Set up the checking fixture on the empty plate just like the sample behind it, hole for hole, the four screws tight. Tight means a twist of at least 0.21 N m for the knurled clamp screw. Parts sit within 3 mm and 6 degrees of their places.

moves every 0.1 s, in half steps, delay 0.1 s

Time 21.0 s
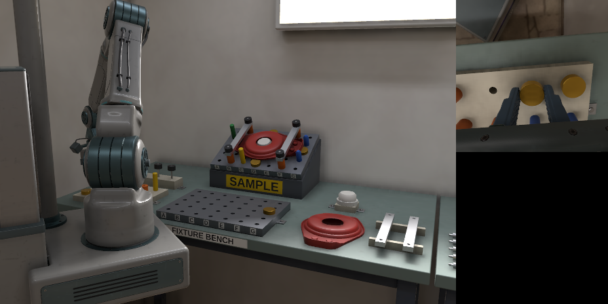C512 R402602585499600501410499543033e439480536

R540452493
R569460489
R594468483
R608478478
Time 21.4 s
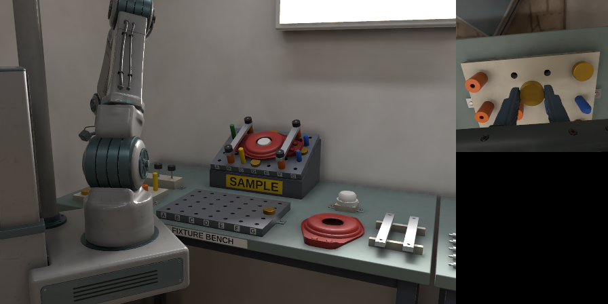C512 R414594583499600501410499543033e446474527

R611484476
R610490471
R610492467
R609496460
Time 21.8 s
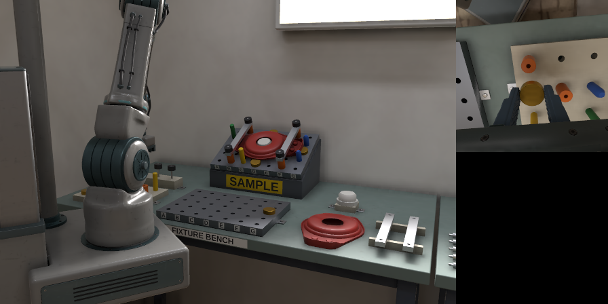C512 R440591577499600501410499543033e454470517

R607498454
R603500447
R598500441
R593502434
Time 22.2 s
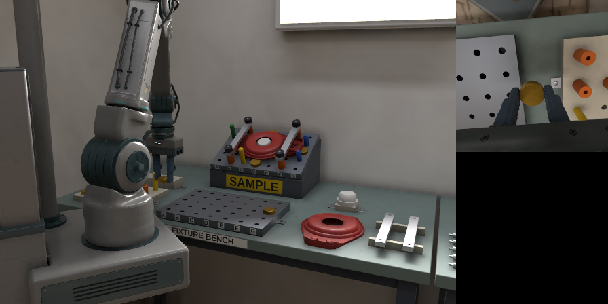C512 R458592567499600501410499543033e459467508

R591504431
R587506426
R582510423
R576516422
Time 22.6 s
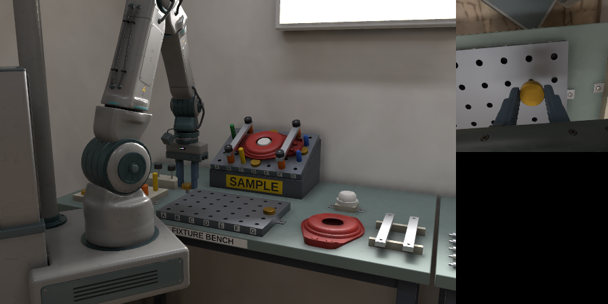C512 R478594550499600501410499543033e462465499

R570522426
R557528439
R540532456
R522530476
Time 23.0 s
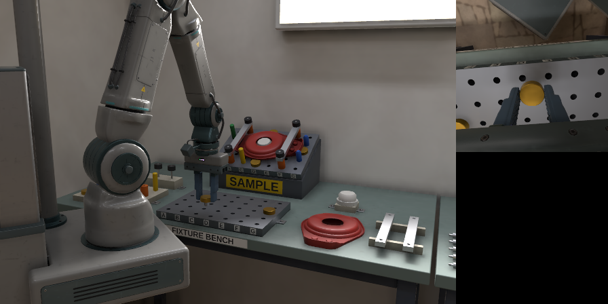C512 R489600539500600501410499543033e467465497

R508524491
R502514499
hold
hold
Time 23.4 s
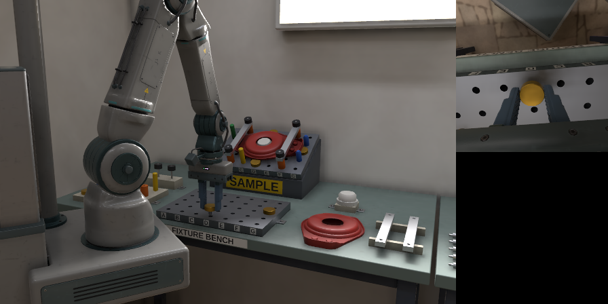C512 R490602538500600501410500543033e470467499

hold
R500502500
R500504500
R500506500
R500506500
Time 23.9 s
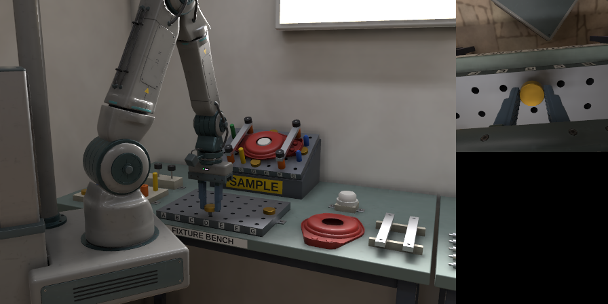C512 R490603538500600501410500543033e471467500

R500508500
R500508500
hold
hold
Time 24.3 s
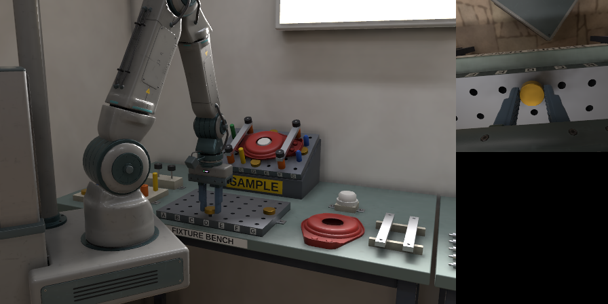C512 R490605538500600501410500543033e472468501

hold
R500504500
R500510500
R500512500
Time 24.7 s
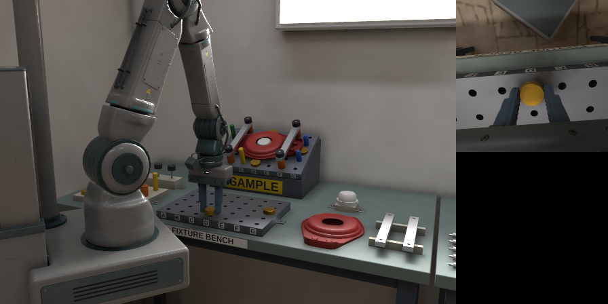C512 R490606538500600501410500543033e472468502

R500510500
R500506500
R500504500500500500512
hold
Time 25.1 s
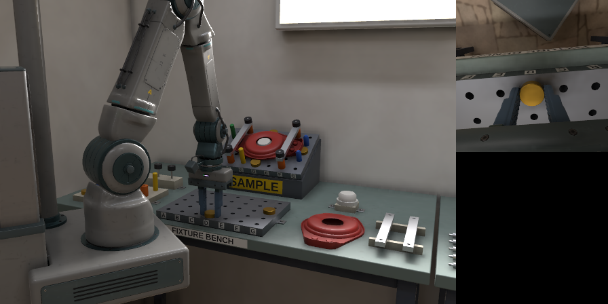C512 R489607538500600501410500543033e473469503

hold
hold
hold
R500494500
R500486500
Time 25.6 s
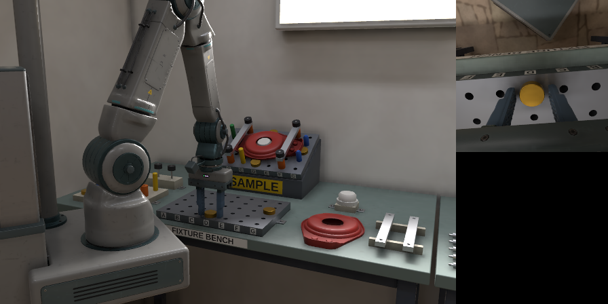C512 R489607538500600501410500543045e473469503

R502478499
R497472500
R483470507
R466470518
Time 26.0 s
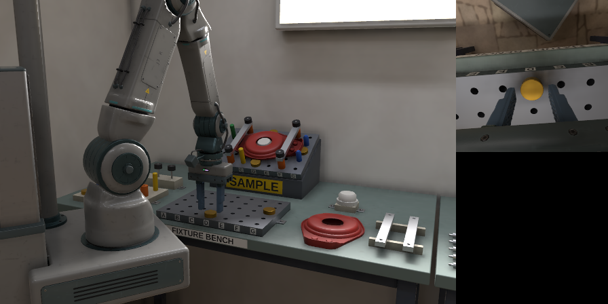C512 R487601539500600501410500543045e469466499

R441476531
R420480543500500500503
R407486549
R402490552
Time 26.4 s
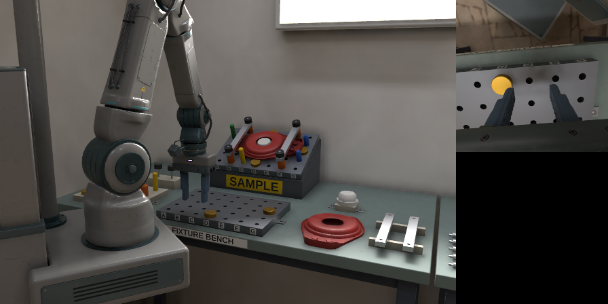C512 R473597547500600501410500543048e461465500

R399494552
R400496553
R400496553
R400498553
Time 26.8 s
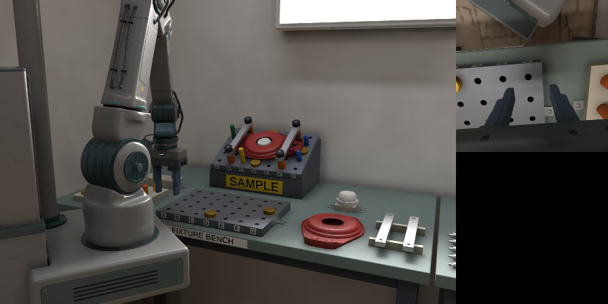C512 R450596559500600501410500543048e456465506

R399500554
R399500554
R400500553
R399500552e476522552
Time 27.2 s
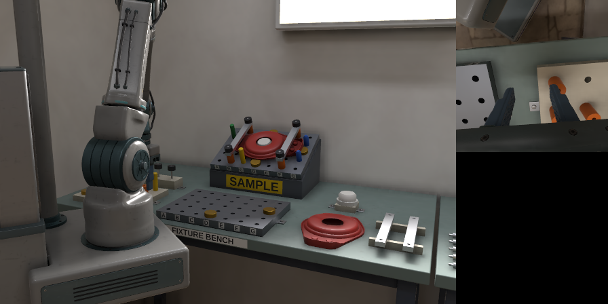C512 R430596570500600500410500543048e450469516

R399502552
R400504553
R399506554
R400508553
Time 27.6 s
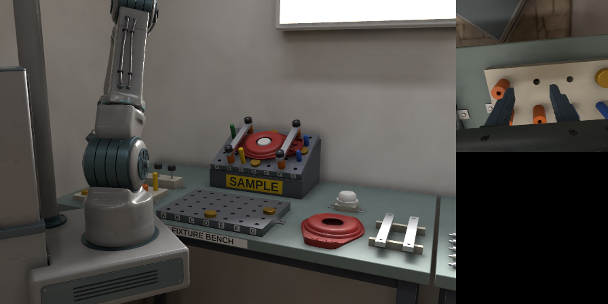C512 R411597580500600500410500543048e444474527

R403510551
R408512547
R422518540
R442522530
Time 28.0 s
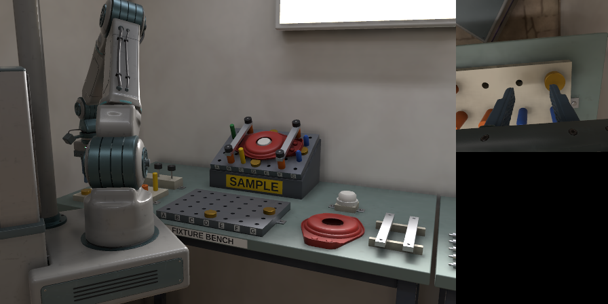C512 R393600589500600500410500543048e435482538

R467522516
R486518508
R497512502
hold
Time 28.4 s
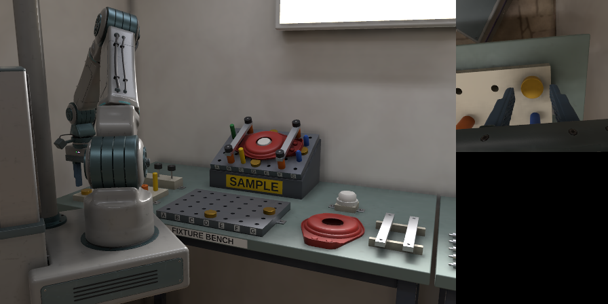C512 R388604592500600500410500543048e432486542

hold
hold
R502508499
R502518499
R500522497
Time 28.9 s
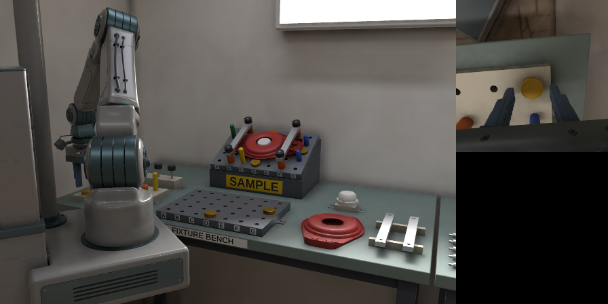C512 R388605592500600501410499543048e431486542

R499518498
R500510500
hold
R500500500
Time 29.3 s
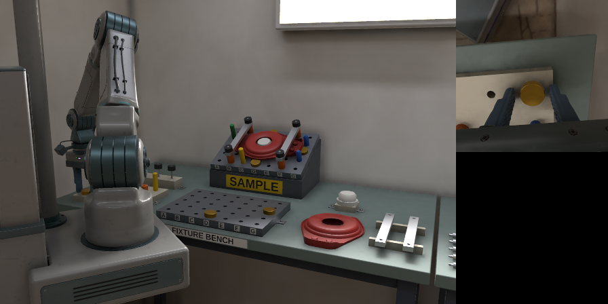C512 R388608592500600501410499543048e431488543

R500500500500502500460
R500500500500502500460
R500500500500500500460
hold
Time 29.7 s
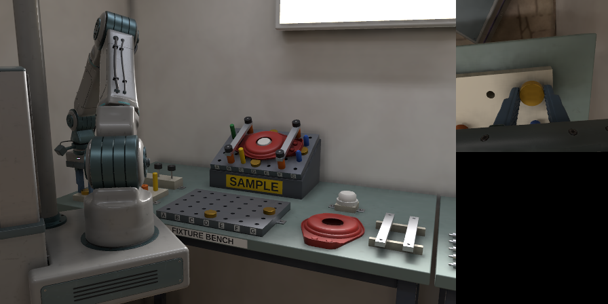C512 R388608592500600501410499543033e431488543

R500498500
R500492500
R500482500
R502468499
R503458498
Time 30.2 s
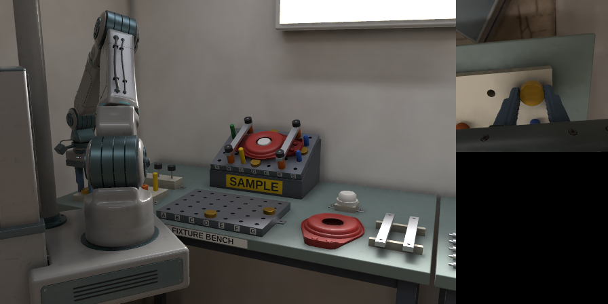C512 R388605592500600501410499543033e431486542

R520452497
R544452495
R577460490
R601470488
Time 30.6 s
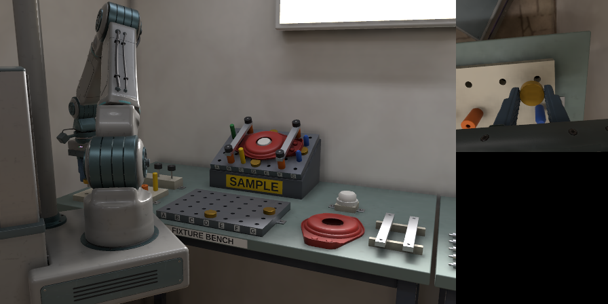C512 R394596591500600501410499543033e437480535

R615478488
R619484487
R619490487
R619492487
